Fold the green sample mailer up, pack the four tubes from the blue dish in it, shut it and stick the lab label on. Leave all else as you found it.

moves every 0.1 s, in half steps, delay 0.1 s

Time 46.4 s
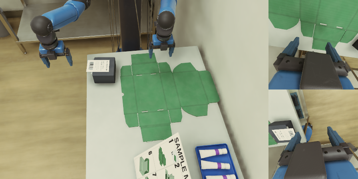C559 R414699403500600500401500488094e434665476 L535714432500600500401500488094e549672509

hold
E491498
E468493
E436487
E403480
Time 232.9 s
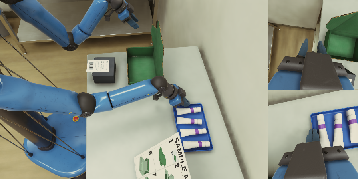C559 R568732370567574498507491401007e452689345 L504698471557582508508504400034e416705446

R503462488504504523520
R508476481505502529500
R513494473505502529510
R515502469505504529500
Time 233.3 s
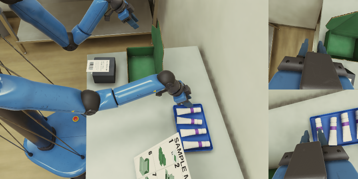C559 R568725367556583499506495400032e459682345 L504698471557582508508504400034e416705446

R515502471505504527500
R508498481
R501498492502500504500
hold
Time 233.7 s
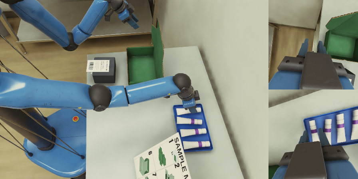C559 R572725361541591501504499400039e469669343 L504698471557582508508504400034e416705446

hold
R498518500498498500497
R498538498500496500507
R500538498
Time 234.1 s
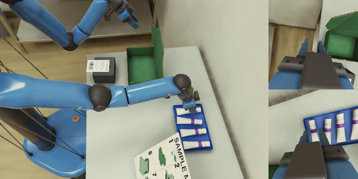C559 R571727361541591501505499400039e470669343 L504698471557582508508504400034e416705446

R500528500500500500500
R500518500
R500510500
hold
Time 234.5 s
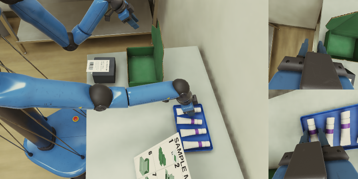C559 R571734361540591502506499400036e470668343 L504698471557582508508504400034e416705446

hold
R500500500500500500496
hold
hold
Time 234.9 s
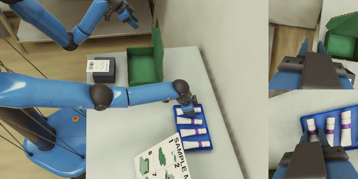C559 R571734361541591502506499400036e471667343 L504698471557582508508504400034e416705446

hold
R498498500500500500496
hold
R500500500500500500496
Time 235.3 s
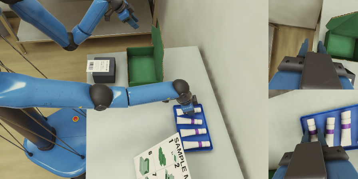C559 R571734361540591502506499400029e470668343 L504698471557582508508504400034e416705446

hold
R500500500500500500496
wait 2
R496484500
R494468499
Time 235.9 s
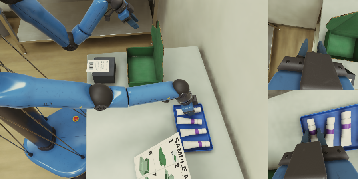C559 R571734361541591502506499400028e471667343 L504698471557582508508504400034e416705446

R484452500
R470446503
R449454503500498500500
R433468503
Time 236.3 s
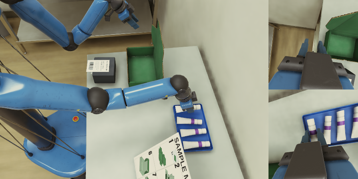C559 R566724362541591502506499400028e463678342 L504698471557582508508504400034e416705446

R425476502
R424478500
R424478500500498502500
R425478502
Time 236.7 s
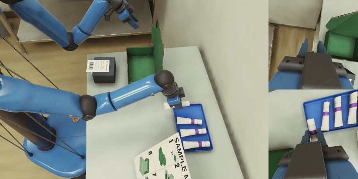C559 R552719362541591502507500400028e454688341 L504698471557582508508504400034e416705446

R429480505
R431482505
R431484507500498500500
R432486511
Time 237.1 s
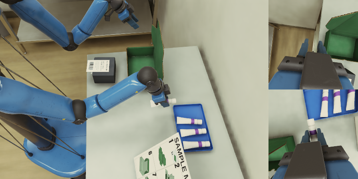C559 R534714363541591503508500400028e441698340 L504698471557582508508504400034e416705446

R444490520
R456494532
R462496538500498502500
R465496543
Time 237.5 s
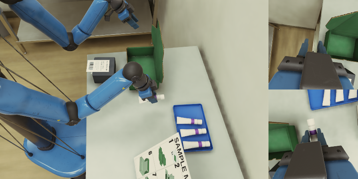C559 R524712367541591503509500400028e436700341 L504698471557582508508504400034e416705446

R473496562
R482496581
R487498591
R486500593
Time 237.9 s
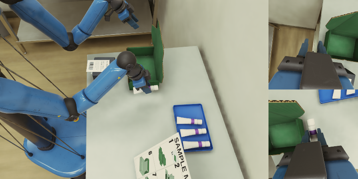C559 R518711380540592503510499400028e435700347 L504698471557582508508504400034e416705446

R487500591
R487498589
R485498589
R485500589
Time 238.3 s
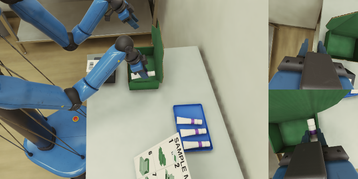C559 R515711401540592503509499400028e436696357 L504698471557582508508504400034e416705446

R487500589
R487498591
R487498591
R489502587
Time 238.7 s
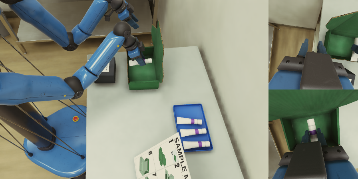C559 R512711421540592503509499400028e437690367 L504698471557582508508504400034e416705446

R501518572
R513538554
R515562530
R511578509
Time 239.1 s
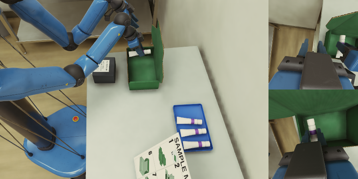C559 R512716437540592503509499400028e438682377 L504698471557582508508504400034e416705446

R508572499
R504556496
R502536496
R500522498
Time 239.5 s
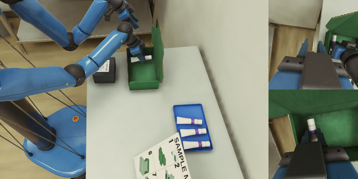C559 R514731438540592503510499400028e438683376 L504698471557582508508504400034e416705446

R500510500
hold
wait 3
R498500498500500500514
R498498498500500500507
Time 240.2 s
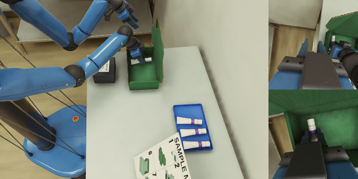C559 R514734438540592504510500400028e438683376 L504698471557582508508504400034e416705446

R500476500
R498450500
R494428497500500500496
R489418491
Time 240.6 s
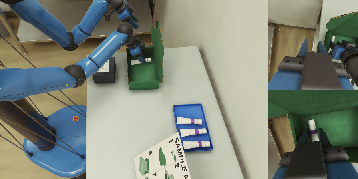C559 R514726438540591504510500400035e438683376 L504698471557582508508504400034e416705446

R494430465
R502454438
R508480420500502500500
R513496415
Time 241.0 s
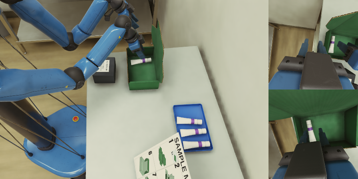C559 R513714431540591504510500400038e438686373 L504698471557582507508504400034e416705446

R515504413
R513504413498502500500
R511502413
R513500415500504500500
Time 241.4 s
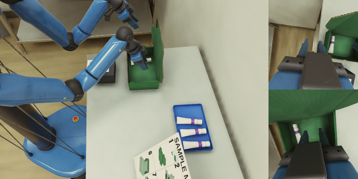C559 R515714412541591504509500400038e437693362 L504698471557582508508504400034e416705446

R513500415
R513502413
R513502413498502500500
R513500415
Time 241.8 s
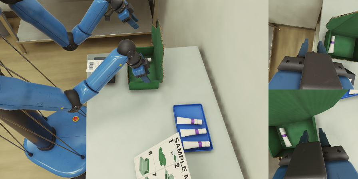C559 R519714390541591503507500400038e435699350 L504698471557582508508504400034e416705446

R511502415500502500500
R515504415500504500500
R536506425500506500500
R557508438500508500500
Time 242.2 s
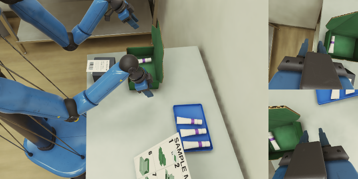C559 R521714374541591502505500400038e435701344 L504698471557582508508504400034e416705446

R566510443498510500500
R566510445498510500500
R566510443500510500500
R566510445500510500500
